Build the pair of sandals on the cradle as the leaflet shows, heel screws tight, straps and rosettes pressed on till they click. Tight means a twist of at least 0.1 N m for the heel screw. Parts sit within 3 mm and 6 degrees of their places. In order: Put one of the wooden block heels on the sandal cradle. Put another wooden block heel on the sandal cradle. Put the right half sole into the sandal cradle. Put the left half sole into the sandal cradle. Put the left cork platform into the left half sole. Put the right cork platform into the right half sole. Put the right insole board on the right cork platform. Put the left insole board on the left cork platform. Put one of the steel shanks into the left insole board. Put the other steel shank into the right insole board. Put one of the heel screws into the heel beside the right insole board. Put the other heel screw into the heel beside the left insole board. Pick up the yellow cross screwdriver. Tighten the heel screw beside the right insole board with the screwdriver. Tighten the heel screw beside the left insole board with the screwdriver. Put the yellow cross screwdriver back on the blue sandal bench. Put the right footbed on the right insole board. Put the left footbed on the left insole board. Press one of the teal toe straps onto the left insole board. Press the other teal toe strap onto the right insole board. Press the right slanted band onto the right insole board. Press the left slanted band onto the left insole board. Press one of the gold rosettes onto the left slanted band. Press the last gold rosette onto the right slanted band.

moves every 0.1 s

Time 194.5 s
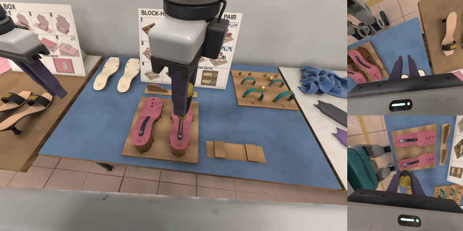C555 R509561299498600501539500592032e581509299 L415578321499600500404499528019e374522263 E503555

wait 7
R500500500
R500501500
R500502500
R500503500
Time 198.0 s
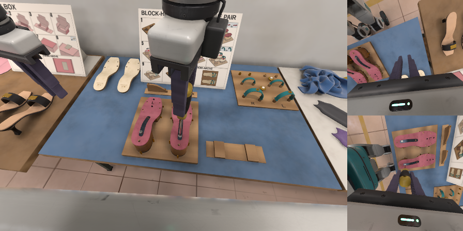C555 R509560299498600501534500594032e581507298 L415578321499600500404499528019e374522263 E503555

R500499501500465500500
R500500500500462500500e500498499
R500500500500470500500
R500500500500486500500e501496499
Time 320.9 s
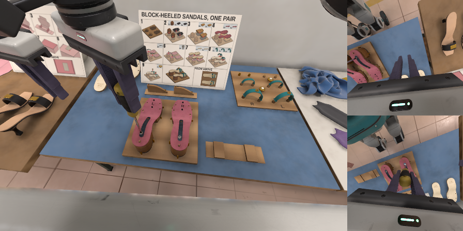C555 R479563304499600498421500561032e551504298 L415580321499600500404499528019e373522263 E503555

R500504500500529500500
R500504500500529500500
R500504500500529500500
R500504500500529500500
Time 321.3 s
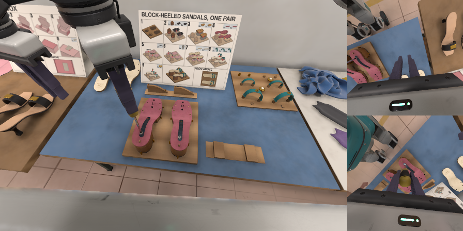C555 R479563303498600498454501589032e551502297 L415580321499600500404499528019e373522263 E503555

R500504500500529500500
R500504500500529500500
R500504500500529500500
R500504500500529500500
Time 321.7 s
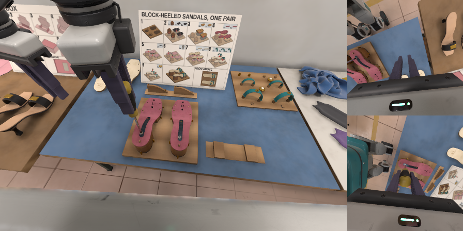C555 R479563302498600499496501600032e551499296 L415580321499600500404499528019e373522263 E503555

R500504500500529500500
R500504500500529500500
R500504500500529500500
R500504500500529500500
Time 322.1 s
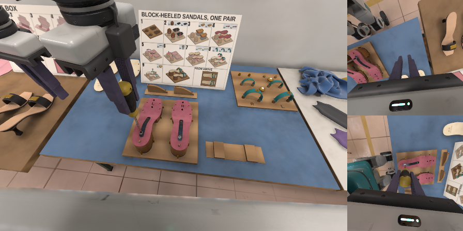C555 R478563302498600500538501592032e551497295 L415580321499600500404499528019e373522263 E503555

R499504500500529499500
R499504500500529499500
R500504498501529500500
R500504499501529500500
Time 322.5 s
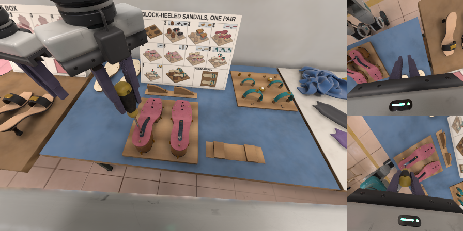C555 R477563301498600502574500568032e551494293 L415580321499600500404499528019e374522263 E503555

R500504500500529500500
R500505500500529500500
R500505500500529500500
R500504500500529500500
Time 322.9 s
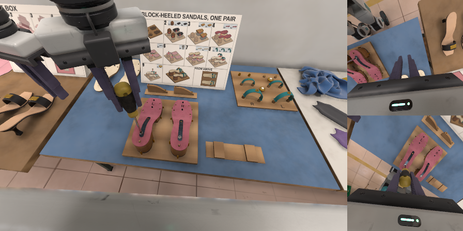C555 R476563301499600502595500530032e551491291 L415580321499600500404499528019e373522263 E503555

R500504500500529500500
R500504500500529500500
R500504500500529500500
R500505500500529500500
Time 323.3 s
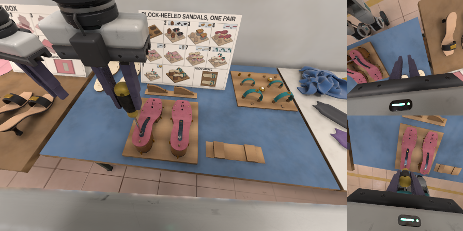C555 R476563302500600502599501487032e550488288 L415580321499600500404499528019e373522263 E503555

R499504500500529499500
R499504500500529499500
R500505500500529500500
R500504500500529500500
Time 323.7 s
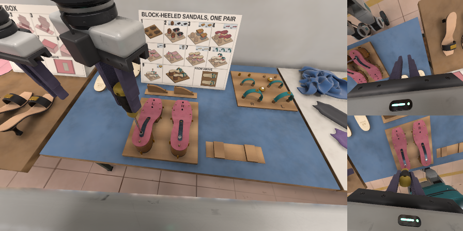C555 R475563302501600502585500447032e549484285 L415580321499600500404499528019e374522263 E503555

R500504500500529500500
R501505499500529500500
R501505499500529500500
R499504500500529499500
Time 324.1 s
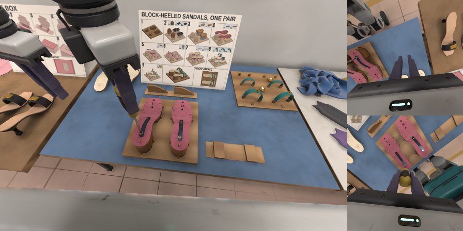C555 R475563303501600502554501416032e548481282 L415580321499600500404499528019e373522263 E503555

R499504499500529499500
R501502499500521500500
R501499499500508500500
R501499501499499500500
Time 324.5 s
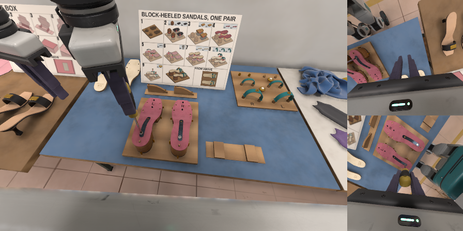C555 R475563303502600501528501404032e547479279 L415580321499600500404499528019e374522263 E503555

R499499501499496499500
R499499499500497499500
R500498499
R500497500500499500500
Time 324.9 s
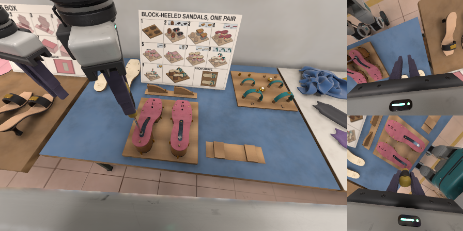C555 R475563303503600501532500405032e547479279 L415580321499600500404499528019e374522263 E503555

R500497500
hold
R500499500
hold
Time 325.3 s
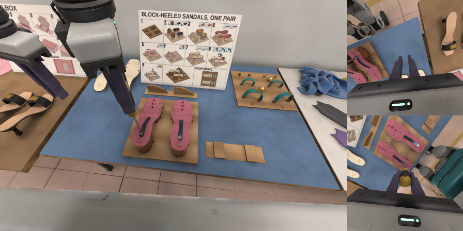C555 R475562303502600501533500405032e547479279 L415580321499600500404499528019e374522263 E503555

hold
hold
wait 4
R500500500500490500500
R500500500500472500500
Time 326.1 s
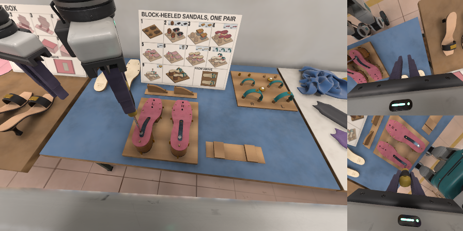C555 R475562303502600501538500408032e547480280 L415580321499600500404499528019e374522263 E503555

R501500500500459501500
R501499500500455501500
R501499500500455500500
R500500500500456500500
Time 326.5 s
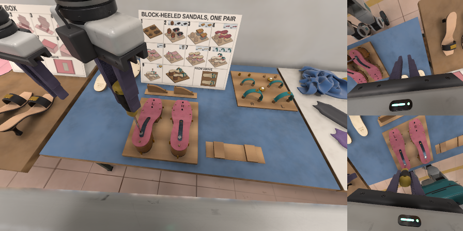C555 R475562302501600502586500450032e550484285 L415580321499600500404499528019e373522263 E503555

R500500500500456500500
R500500500500455500500
R500500500500455500500
R500500500500455500500
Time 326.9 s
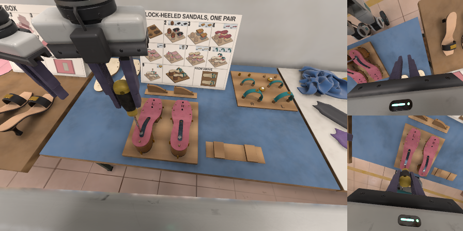C555 R476562301499600502599500515032e551490290 L415580321499600500404499528019e374522263 E503555

R500500501500455500500
R500500500500455500500
R500500500500455500500
R500500500500455500500e499508505
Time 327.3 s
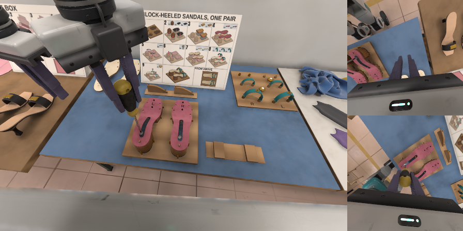C555 R478562301498600501567500574032e551496294 L415580321499600500404499528019e374522263 E503555

R500500499500455500500
R500500499500455500500
R500500500500455500500
R500500501499455500500
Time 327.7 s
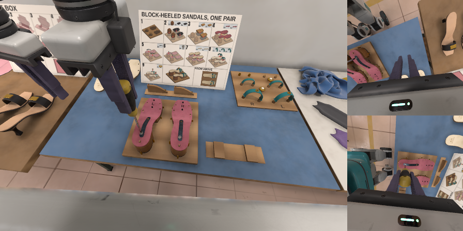C555 R479562302498600500505500600032e551500296 L415580321499600500404499528019e374522263 E503555

R500500500500455500500
R500500500500455500500
R500500500500455500500
R500500500500456500500
